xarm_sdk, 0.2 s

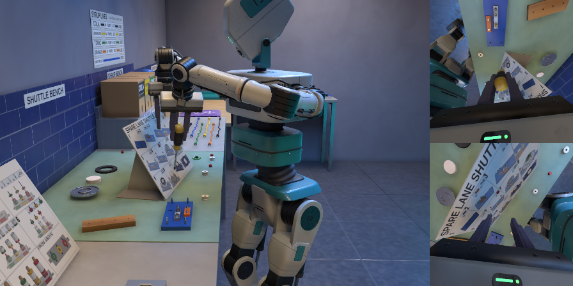R 380 -170 249, 0 1 -100, -97 26 0, 54. L 439 40 256, -13 -47 -88, 93 -35 5, 29. Base. Camera 1031 1238 565, -51 -83 -24, -85 52 -1
right.set_servo_cartesian([380.4, -170.3, 249.3, 180.0, 0.3, -105.2])
right.set_gripper_position(361)
left.set_servo_cartesian([438.8, 39.7, 255.5, 176.6, 28.7, 67.6])
left.set_gripper_position(191)
base.move(0.0, 0.0, 0.0)

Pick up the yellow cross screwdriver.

right.set_servo_cartesian([380.5, -169.7, 249.1, 180.0, 0.4, -105.1])
left.set_servo_cartesian([444.9, 47.7, 251.6, 185.3, 25.5, 87.3])
left.set_gripper_position(0)
